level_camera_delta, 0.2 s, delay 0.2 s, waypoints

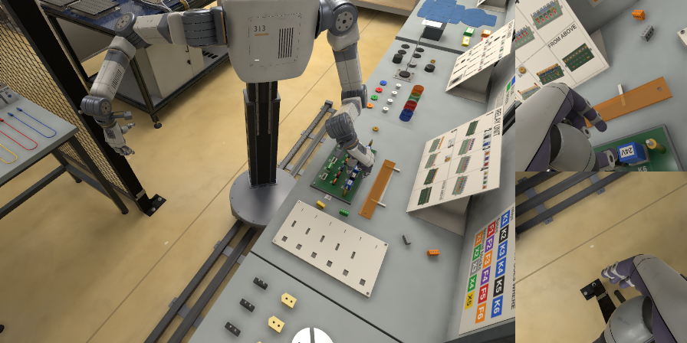R -541 809 842, 13 71 69, -12 71 -70, 96, tips 15 -12 123, 21 106 124, 4 106 125, -13 107 122, -28 104 102. L 346 805 634, 0 100 0, -94 0 34, 12, tips 15 -28 124, 15 -66 126, 6 -43 74, -10 -40 66, -21 -39 59. Base. Camera 910, -1 78 63, 100 2 0

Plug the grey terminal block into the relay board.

R500500500t500500500 L566499404499478500501t500500500i499500500m500500500r500500500l500500499 B500500500
